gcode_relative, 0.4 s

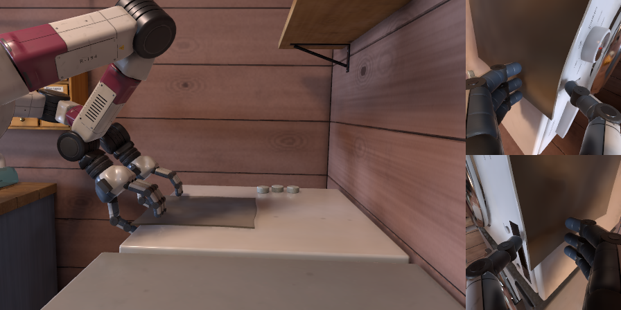R 461 -182 6, 47 -47 -75, 53 -53 67, 59, tips 0 -39 145, 23 38 146, 0 38 146, -23 38 146. L 609 -36 4, 47 -48 -74, -59 45 -67, 60, tips 0 40 145, 23 -38 146, 0 -38 146, -23 -38 146. Camera 47 -947 262, 66 74 -12, 75 -66 2

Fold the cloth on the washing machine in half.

T1 G91 G1 X1.3 Y-2.0 Z0.1 A0.0 B0.0 C0.0 S52.6
T1 M100 (thumb) 0.0 5.4 0.0
T1 M100 (index) 0.0 -4.9 0.2
T1 M100 (middle) 0.0 -5.0 0.2
T1 M100 (ring) 0.0 -5.1 0.0
T2 G91 G1 X2.3 Y-1.7 Z-0.1 A0.0 B0.0 C0.0 S57.1
T2 M100 (index) 0.0 5.2 0.0
T2 M100 (middle) 0.0 5.1 0.0
T2 M100 (ring) 0.0 5.2 0.0
